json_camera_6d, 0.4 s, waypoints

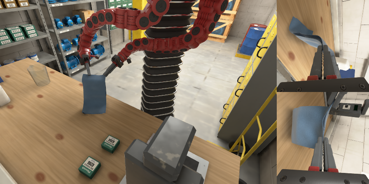R -312 -111 924, 32 83 -45, 15 -52 -84, 3. L -208 -112 921, -62 75 -23, -30 -50 -81, 3. Camera 1583, 2 -79 -62
{"right": {"position": [-0.312, -0.111, 0.924], "rotation": [0.936, -0.197, 0.293, 0.155, -0.518, -0.841], "gripper": 0.003}, "left": {"position": [-0.208, -0.112, 0.921], "rotation": [0.726, 0.434, -0.533, -0.300, -0.498, -0.814], "gripper": 0.003}}

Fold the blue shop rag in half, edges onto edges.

{"right": {"position": [-0.313, -0.108, 1.002], "rotation": [0.935, -0.202, 0.291, 0.190, -0.408, -0.893], "gripper": 0.004}, "left": {"position": [-0.210, -0.106, 1.002], "rotation": [0.727, 0.438, -0.528, -0.358, -0.415, -0.836], "gripper": 0.003}}
